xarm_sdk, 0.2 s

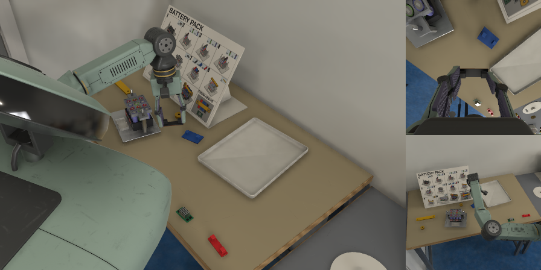R 734 96 137, -8 -13 -99, 41 -91 9, 55. Base. Camera -119 -362 925, 69 29 -67, 39 -92 0
arm.set_servo_cartesian([733.8, 96.4, 137.0, 174.7, 7.2, 23.9])
arm.set_gripper_position(389)
base.move(0.0, 0.0, 0.0)

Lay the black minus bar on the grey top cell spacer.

arm.set_servo_cartesian([757.8, 155.4, 138.0, 175.3, 8.2, 32.9])
arm.set_gripper_position(322)
